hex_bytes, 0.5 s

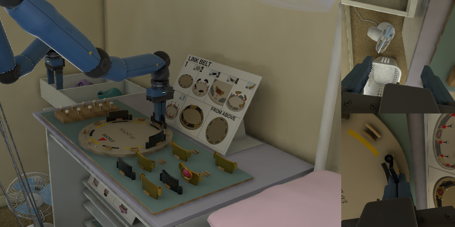R -29 588 1559, 1 100 0, 82 -1 57, 7. L -507 551 1856, 0 100 0, 57 0 -82, 94. Base. Camera 648, 1 34 94, 100 -2 0

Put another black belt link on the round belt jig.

7EE7E1800800800800FFF800800800800800800000800800800
